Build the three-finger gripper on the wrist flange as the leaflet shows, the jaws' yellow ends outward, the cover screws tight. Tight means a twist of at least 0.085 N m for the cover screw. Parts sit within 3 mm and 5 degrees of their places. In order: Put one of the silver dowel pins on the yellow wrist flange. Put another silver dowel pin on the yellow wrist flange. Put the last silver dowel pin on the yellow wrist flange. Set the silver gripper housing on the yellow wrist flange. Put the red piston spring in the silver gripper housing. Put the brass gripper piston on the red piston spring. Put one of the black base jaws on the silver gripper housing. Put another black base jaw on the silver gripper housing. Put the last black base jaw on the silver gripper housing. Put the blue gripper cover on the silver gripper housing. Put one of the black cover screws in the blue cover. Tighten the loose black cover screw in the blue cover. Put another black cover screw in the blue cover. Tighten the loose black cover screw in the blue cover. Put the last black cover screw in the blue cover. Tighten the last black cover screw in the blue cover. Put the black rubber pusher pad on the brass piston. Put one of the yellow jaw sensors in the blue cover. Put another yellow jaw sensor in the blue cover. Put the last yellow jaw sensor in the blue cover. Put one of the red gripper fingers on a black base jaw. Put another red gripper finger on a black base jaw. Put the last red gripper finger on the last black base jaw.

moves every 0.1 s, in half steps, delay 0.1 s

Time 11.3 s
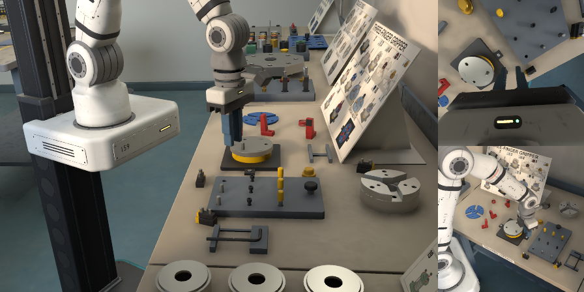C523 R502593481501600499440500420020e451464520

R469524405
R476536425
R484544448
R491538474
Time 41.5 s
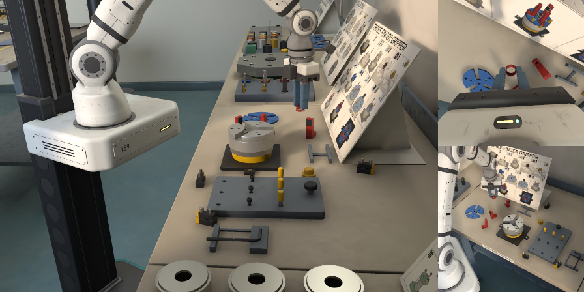C523 R551597559501600500539500408024e482479552

R437448420
R435460414
R433472412
R431480410498500502500
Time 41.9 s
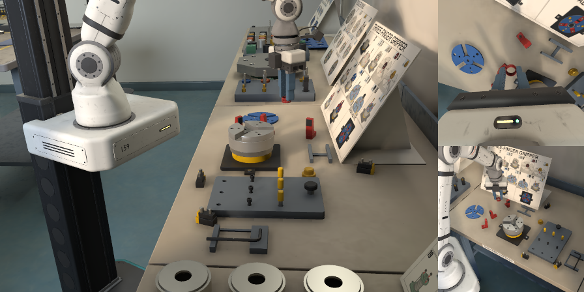C523 R539586542501600501539500408024e468468544

R429486410
R431490410
R433496412
R437504416
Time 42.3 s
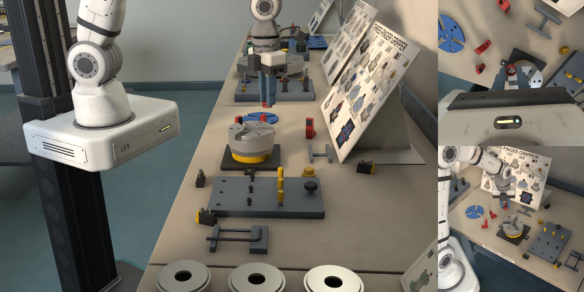C523 R524584523501600500539500408024e456463537

R448518432
R463528453
R481530475
R494526492
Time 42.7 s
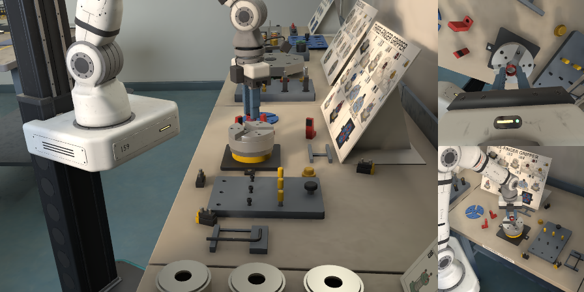C523 R514588510501600500539500408024e452462532

R500514498
R502506500
hold
hold
hold
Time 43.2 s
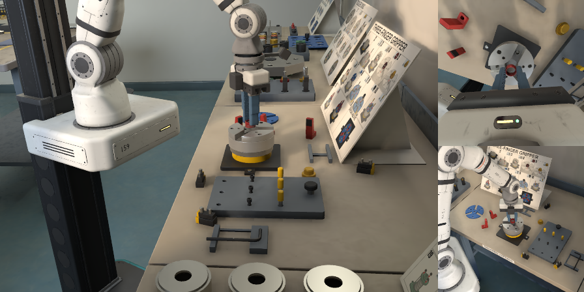C523 R514590510500600500539499408024e454463531

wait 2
R500502500
R500506500
R500510500
R500512500
R500514500
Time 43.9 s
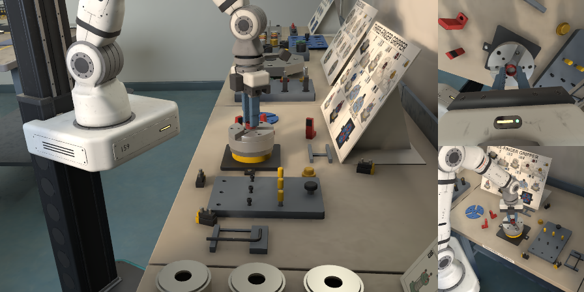C523 R514592510501600500539499408024e455463531

R500512500
R500508500
hold
hold
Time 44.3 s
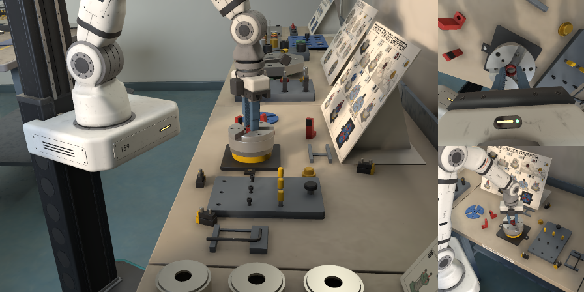C523 R515594510500600500539499408024e457464530

R500500500500500500510
R500500500500500500506
hold
hold
hold
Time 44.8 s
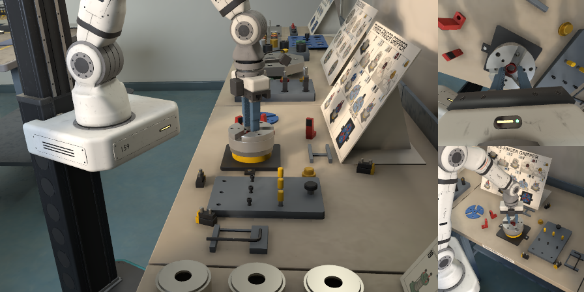C523 R515594510501600500539499408032e457464530

hold
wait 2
R500492500
R500482500
R510470492500504500500
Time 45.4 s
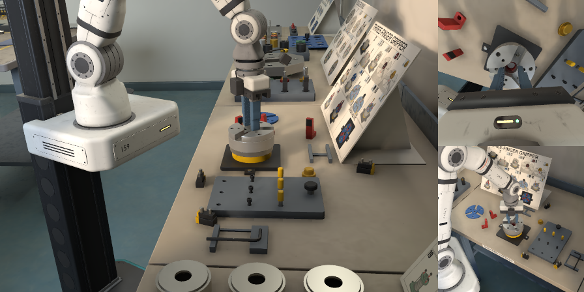C523 R515593510500600500539500408030e457464530

R521466479500510500503
R533474469500512500500
R539488465500510500500
R551500454500512500500
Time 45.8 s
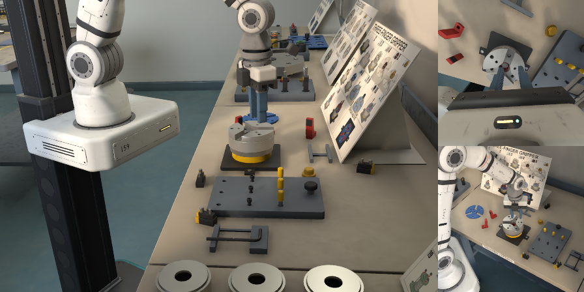C523 R518587506501600500534499406031e455463530

R560506444500516500500
R570514436500518500500
R574526432500520500500
R570544436500520500500
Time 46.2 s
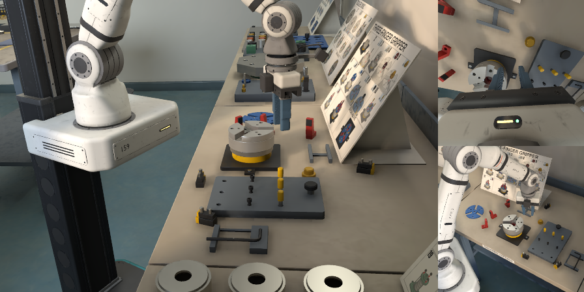C523 R531588495500600500524500403033e465469523

R560560446500520500500
R541566463498518498500
R523562479498514498500
R510544492500510498500
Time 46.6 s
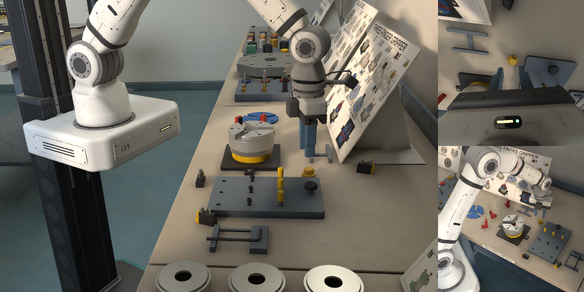C523 R543600484500600500510500400033e478481515

R504528498
R500514500500502500500
hold
hold
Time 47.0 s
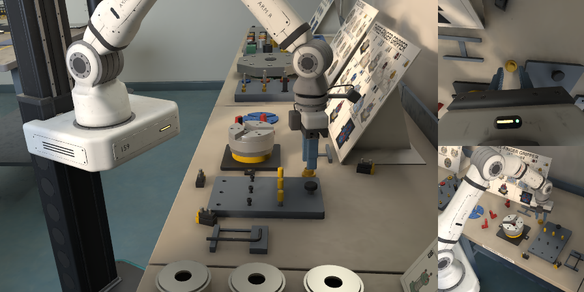C523 R544607483500600500505500400033e482485513

hold
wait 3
R498510500
R498518500
R500518500
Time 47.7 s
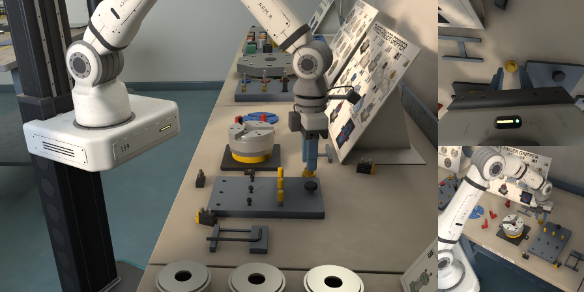C523 R544608483500600500505500400033e482486512

R500510500
R500504502
hold
R500500500
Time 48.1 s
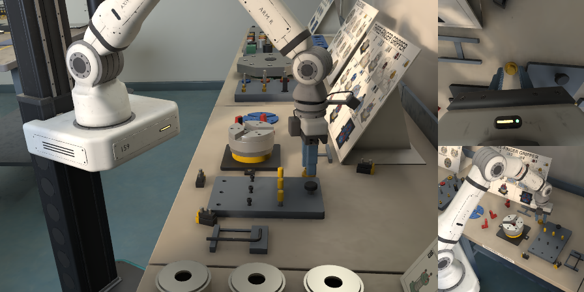C523 R544610483500600500505500400033e483487512

R500500500500500500485
hold
hold
hold
hold
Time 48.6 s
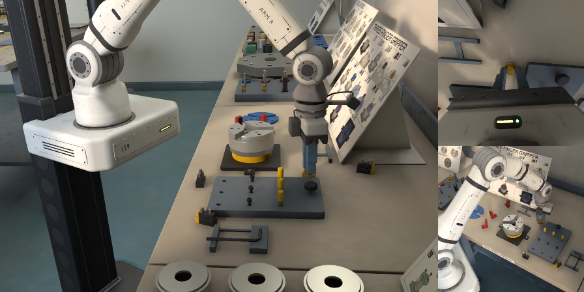C523 R544611483500600500505500400021e483487512

hold
R498482500500500500496
R496460502
R488432510
R477414521
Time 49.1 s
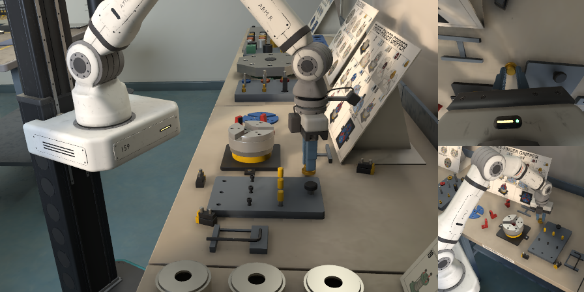C523 R544607483500600500505500400021e482485513

R461410535
R444422550500500500500
R432444564
R424462570
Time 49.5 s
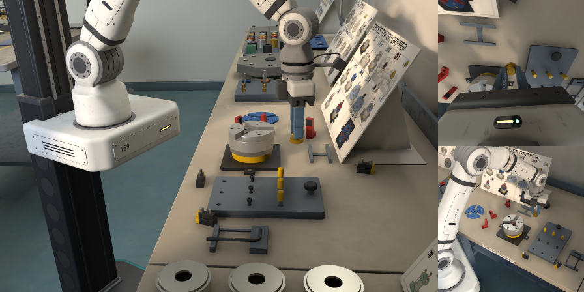C523 R536590490501600500505500400021e469473520

R422478570
R424490566
R438508556
R455520541
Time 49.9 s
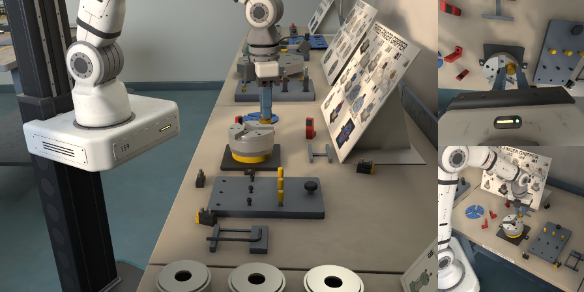C523 R521584504501600500505500400021e455463529

R475524523
R490520508
R498514502
hold
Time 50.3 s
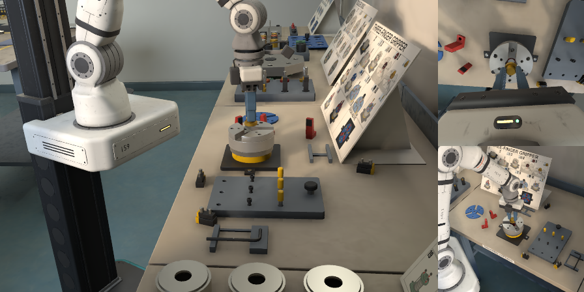C523 R514588510500600500505500400021e453462531

hold
hold
hold
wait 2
R500502500
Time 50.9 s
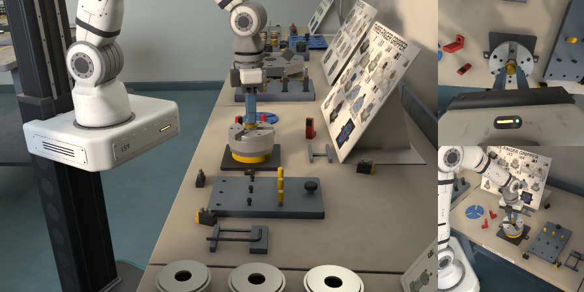C523 R514589510500600500505500400021e454463531

R498506498
R498510498
R500514500
R500518502
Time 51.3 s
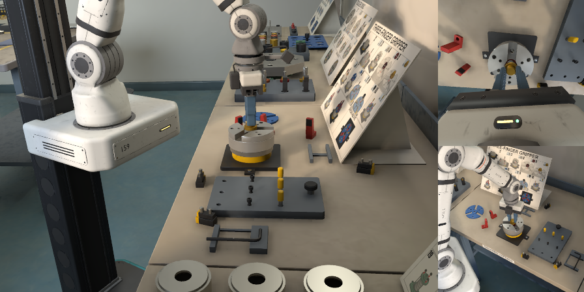C523 R514591510500600500505500400021e454463531

R500518500
R500510500
hold
hold
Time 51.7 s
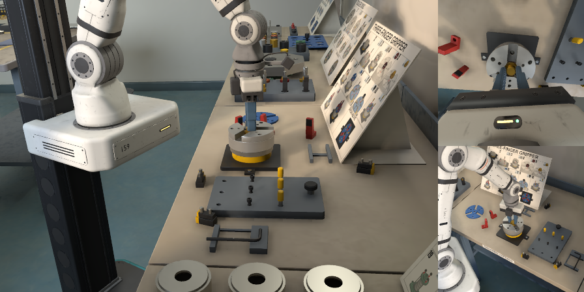C523 R514594510500600500505500400021e457464530

hold
R500500500500500500510
R500500500500500500506
hold
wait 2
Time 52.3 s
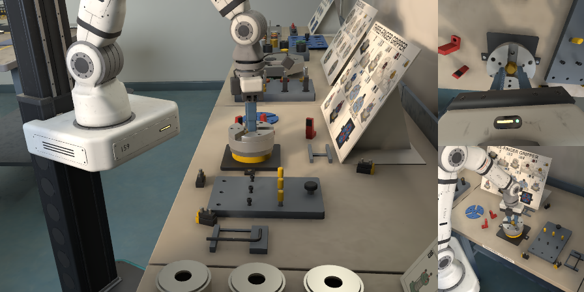C523 R514594510500600500505500400027e457464530

hold
R498490500
R502480498500498500500
R516468494502490498500
R532466487504480498519
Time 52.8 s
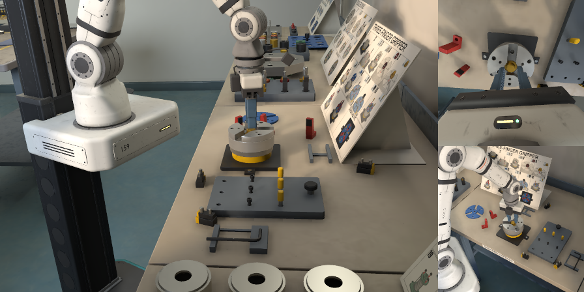C523 R515591509500600500506500400027e456463530

R547474481504474498500
R555486478504474498500
R553496478504476498500
R549498478504478496500
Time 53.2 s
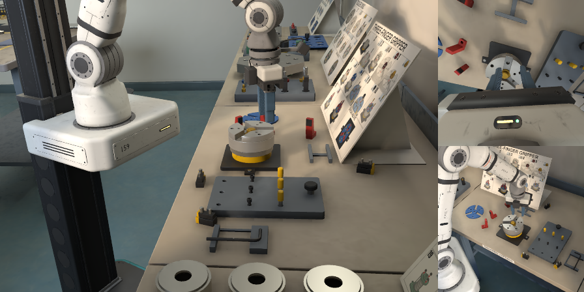C523 R525587506502600503524503403044e458465529

R555498476504478496500
R563500474504474496500
R565502474504472494500
R563500474504472494500
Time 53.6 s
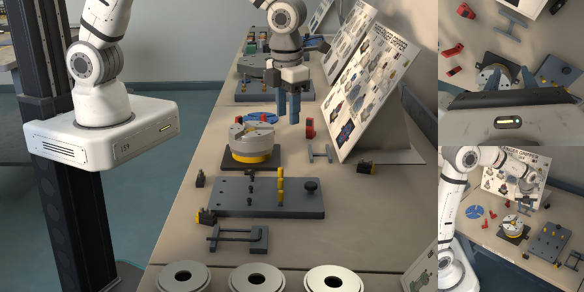C523 R537587500503600507541505409046e465469525

R575500470504466494500
R593506463506460492500
R601516457506458490500
R599522457506456488500
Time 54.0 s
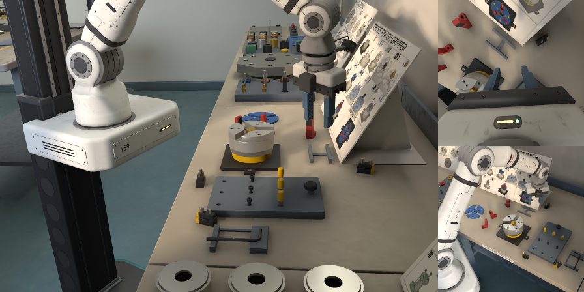C523 R551587495505599511560506420046e476478519

R593532461506456488500
R585544465504458488500
R563552474504464490500
R540552485504472490500
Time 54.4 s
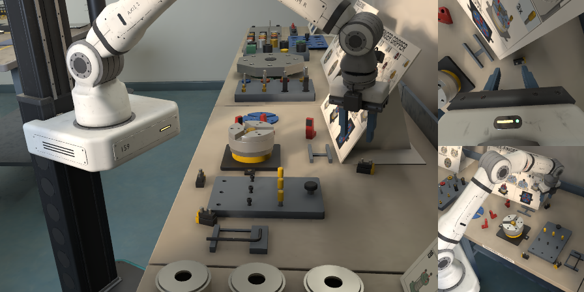C523 R572595486508598518584502446046e490494511

R518542493502482492500
R506528498500490496500
R502512500
hold
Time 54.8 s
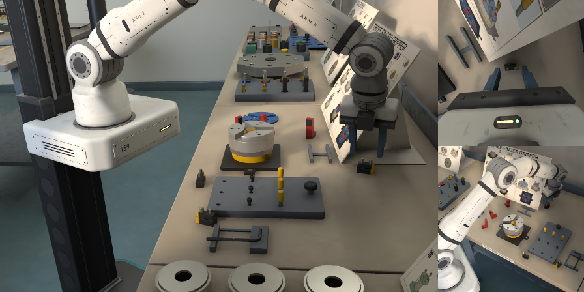C523 R576603484510597520590500457046e495503508

hold
hold
R500500500
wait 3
R498510500
R500520500500500498500
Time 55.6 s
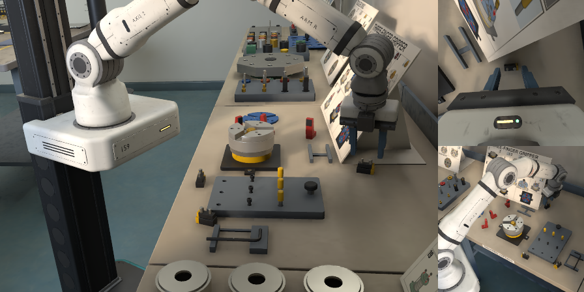C523 R576603484510598520590500457046e495503508

R500526500
R500524500
R500518500
R500512500
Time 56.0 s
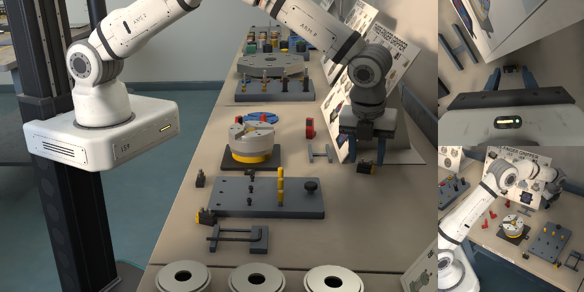C523 R576609484511597520590499457046e496505507

hold
R498502500
R498500500500500500476
hold
